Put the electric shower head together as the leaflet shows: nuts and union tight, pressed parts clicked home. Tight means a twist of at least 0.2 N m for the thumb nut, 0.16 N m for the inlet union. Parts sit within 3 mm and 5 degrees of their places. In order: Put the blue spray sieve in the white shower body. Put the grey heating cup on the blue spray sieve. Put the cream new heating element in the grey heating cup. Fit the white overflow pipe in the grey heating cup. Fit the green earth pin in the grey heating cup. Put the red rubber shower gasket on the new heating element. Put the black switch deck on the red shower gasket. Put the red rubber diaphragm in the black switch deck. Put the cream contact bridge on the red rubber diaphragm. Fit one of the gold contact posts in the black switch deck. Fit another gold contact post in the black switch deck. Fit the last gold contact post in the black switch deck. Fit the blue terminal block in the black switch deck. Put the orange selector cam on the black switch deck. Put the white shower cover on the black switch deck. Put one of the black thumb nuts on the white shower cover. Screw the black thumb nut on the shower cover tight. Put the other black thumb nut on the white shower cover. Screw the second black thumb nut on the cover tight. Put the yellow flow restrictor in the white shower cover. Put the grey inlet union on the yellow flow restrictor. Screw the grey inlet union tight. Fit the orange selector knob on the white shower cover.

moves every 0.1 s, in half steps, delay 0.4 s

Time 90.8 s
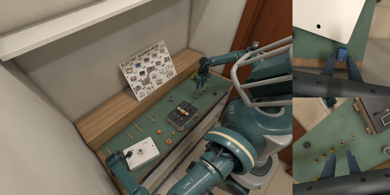C548 R576700451500600500405500468028e652646458 L438725309500600501554501416028e492650261

R500562500
R500534498
R500512498
hold
hold
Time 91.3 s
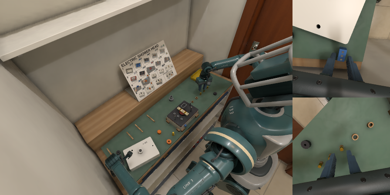C548 R583719459500600500403500475028e659653457 L438725309500600500554501416028e492650261

R500514500500500500492
R500526500500502500500
R500530500
R498520502
R500510500
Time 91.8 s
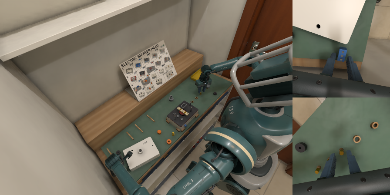C548 R583724459500600501403500475026e658654457 L438725309500600501554501416028e492650261

hold
hold
hold
R500500500500500500480
hold
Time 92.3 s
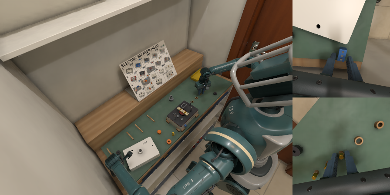C548 R583729459500600501403500475020e657656457 L438725309500600500554501416028e492650261

hold
hold
R500498500
R500488500
R494474498500498500500
R477456481500492500500
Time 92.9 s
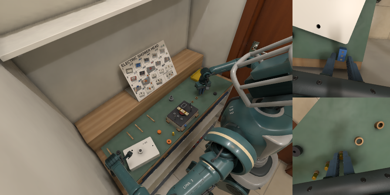C548 R583729459500600501403500475011e657656457 L438725309500600501554501416028e492650261

R452444457500486500500
R427448432500478500500e427482512
R410460417500472500500
R401466409500470500500
R401466409500470500500
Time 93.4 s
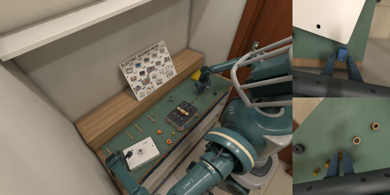C548 R581724458500600501404500473011e656655457 L438725309500600500554501416028e492650261

R401466409498468500500
R401466409498468500500
R399466409500470500500
R400466411500470502500
R402470413500470502500e389478444
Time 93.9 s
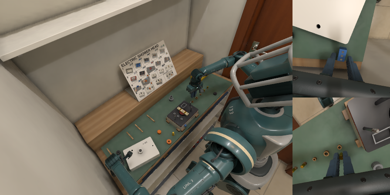C548 R559713437500600501413500451011e632652459 L438725309500600500554501416028e492650261

R408476417500472502500
R427498436500478502500
R450520455500486502500
R475534481500492502500
R492534494
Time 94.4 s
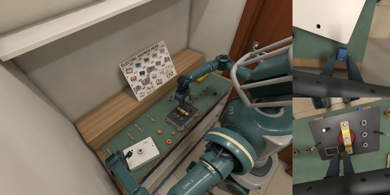C548 R533704412500600500430500429011e600649448 L438725309500600500554501416028e492650261

R500522500
hold
hold
R500502502
R500506502
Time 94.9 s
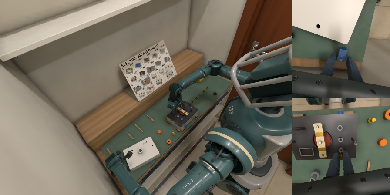C548 R522708402500600500439500421011e588650439 L438725309500600500554501416028e492650261

R500512502
R502516500
R502518500
R500518500
R498518500
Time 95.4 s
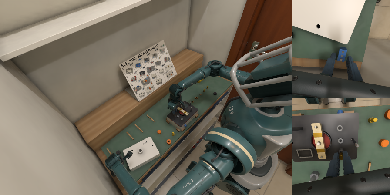C548 R522710402500600500439500421011e589651439 L438725309500600501554501416028e492650261

R500512500
hold
hold
R500502500
R500496500
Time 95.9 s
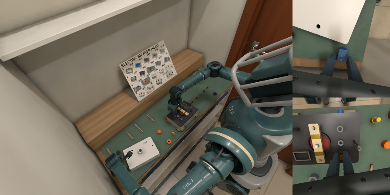C548 R522714402500600500439500421011e588653439 L438725309500600501554501416028e492650261

R500494500
hold
hold
hold
R500502500
R500504502
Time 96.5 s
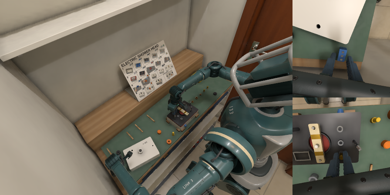C548 R522713402499600500439499421011e589653439 L438725309500600500554501416028e492650261

R500504502
hold
hold
R500500500500500500514
R500500500500500500510
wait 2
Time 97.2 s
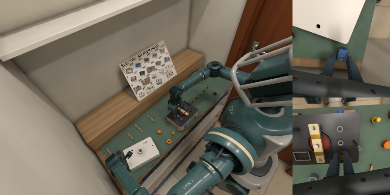C548 R522714402500600500439500421011e589653439 L438725309500600501554501416028e492650261

R500486500
R502458502
R519448519500504500500
R548462543500510500500
R577488568500516500500
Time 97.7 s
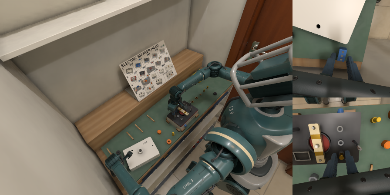C548 R522713402500600500439500421021e589653439 L438725309500600500554501416028e492650261

R594508585500520500500
R601520591500522498500
R603524591500522498500
R603524591498522498500
R603522593498522498500
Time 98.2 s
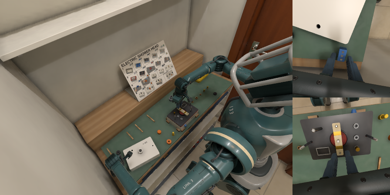C548 R533705412499600500433500426021e598649447 L438725309500600501554501416028e492650261

R601522593500522498500
R601522593500522500500
R601524593500522500500
R603524595502522498500
R596524589502520498500
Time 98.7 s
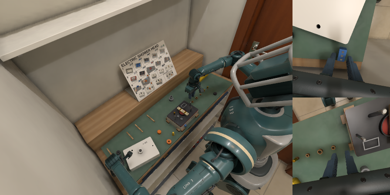C548 R560711437500600500419500441021e630651458 L438725309500600501554501416028e492650261

R586528581500518498500
R565530561500514500500
R536534534500508500500
R513528513
hold
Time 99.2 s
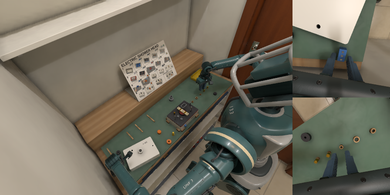C548 R585717461500600501409500457021e659652457 L438725309500600501554501416028e492650261

hold
hold
hold
hold
R500514498500498500500e496496502
